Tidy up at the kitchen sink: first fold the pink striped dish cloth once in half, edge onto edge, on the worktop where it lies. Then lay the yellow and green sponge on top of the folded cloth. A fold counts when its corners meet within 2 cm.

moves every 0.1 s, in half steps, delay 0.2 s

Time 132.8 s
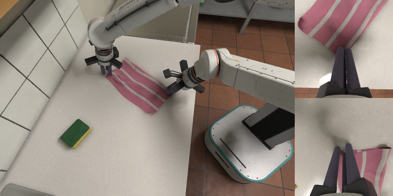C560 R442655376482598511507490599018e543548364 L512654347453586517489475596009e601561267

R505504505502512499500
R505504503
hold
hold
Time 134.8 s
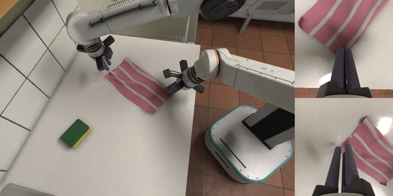C560 R445643376504597522572482567015e540559362 L512654347453586517489475596009e601561267

hold
R506498498
R506500498
hold
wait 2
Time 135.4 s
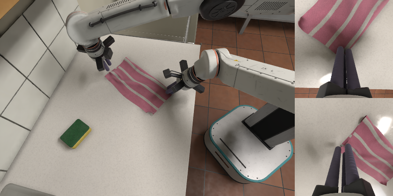C560 R445644375504597522572482567015e540559362 L512654347453586517489475596009e601561267

R509514512500500506511
R513532524499502511517
R513534524499502511500e505492486
R509532518498500509500
R506530509499500504500
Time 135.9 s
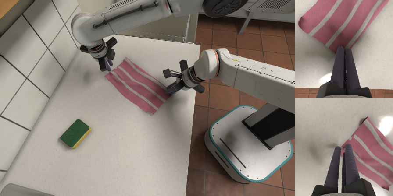C560 R446647378500598522573485567024e541555360 L512654347453586517489475596009e601561267

R505524505500500500508
R505514505500492500500
R506502507500484500510
R507502511500480500500
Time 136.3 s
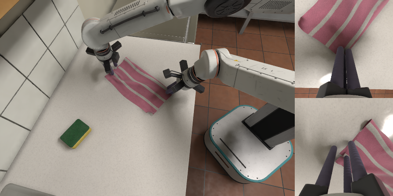C560 R447654380497598521573488567039e541556359 L512654347453586517489475596009e601561267

R506504513500480500511
R508502514500482500500
R508502512500486500511
R508502512502488499500
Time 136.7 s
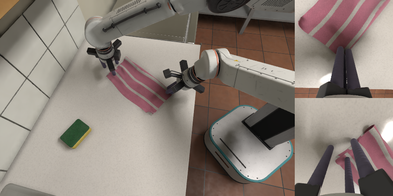C560 R448654382494598520564488576059e542552360 L512654347453586517489475596009e601562267

R508502512502488499511
R508502514500490500500
R508504512500492500510
R506502513502492499500
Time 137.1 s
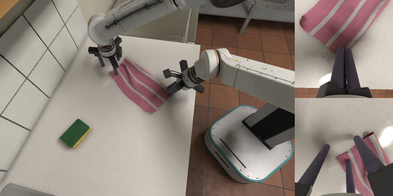C560 R449654385492598519555488582079e543549361 L512654347453586517489475596009e601562267

R507502511502494499500
hold
hold
hold
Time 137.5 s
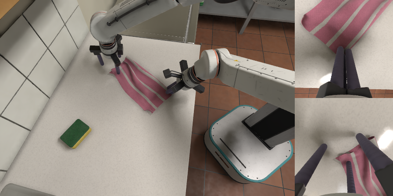C560 R449654387491598518551489585089e543547362 L512654347453586517489475596009e601562267

R503478503
R503454503
R504440499
R506444498
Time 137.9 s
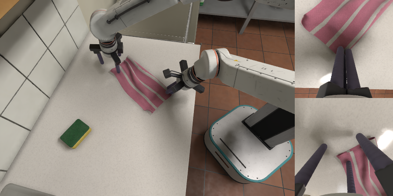C560 R449649388491598519551489585089e544544363 L512654347453587517489475596009e601561267

R504464499
hold
hold
R502498499
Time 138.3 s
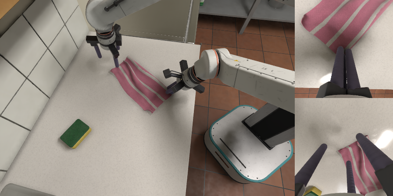C560 R450642388491598519551488585089e546540363 L512654347453586517489475596009e601561267

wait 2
R502498499
hold
R502496499
R502496499
hold
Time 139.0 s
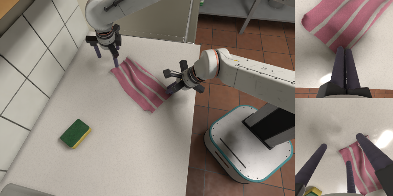C560 R449642388491598519551488585089e546541363 L512654347453586517489475596009e601561267

hold
R504500499499490502490
R503504497499480502473
R505506497499472502500
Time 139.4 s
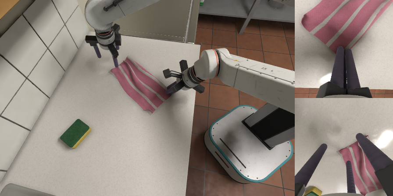C560 R449642388490598519550488586089e546541363 L512654347453586517489475596009e601561267

R505508497499468502461
R505508495499466502500
R505508495498466501486
R503510497498470501500e496502516
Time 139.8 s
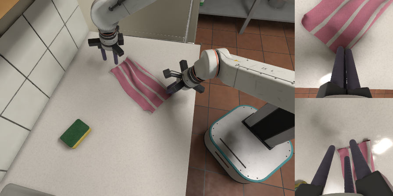C560 R449644387485598515530490595046e547537365 L512654347453586517489475596009e601561267

R503514497499474502500
R503528497501484502500
R504538499
R502538499
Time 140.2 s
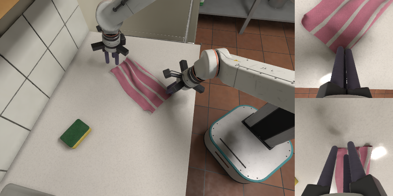C560 R450647386481598510509491599033e547535368 L512654347453586517489475596009e601561267

R502528499500502500506
R500512500500506500500
R498504501500510500513
R496506499500512500500
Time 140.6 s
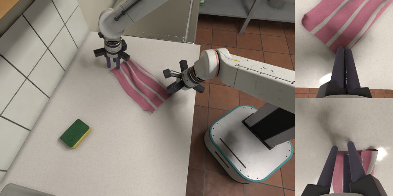C560 R449654386481598510509491599037e545540368 L512654347453586517489475596009e601561267

R496506499500512500508
R494504500500510500500
R496506501500510500500
R498506501500506500500
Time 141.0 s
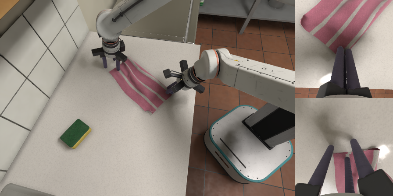C560 R448654386482598512517491598053e544542367 L512654347453586517489475596009e601561267

R500506500
hold
hold
hold
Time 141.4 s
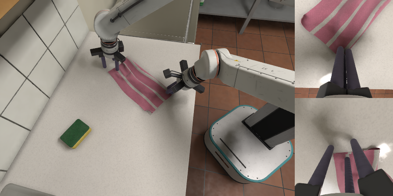C560 R447654386483598512520491598053e544544367 L512654347453586517489475596009e601561267

R501502498511502493493
R503498495520504482490
R504498493523508479490
R507500494524516481488
R512500497519526485500
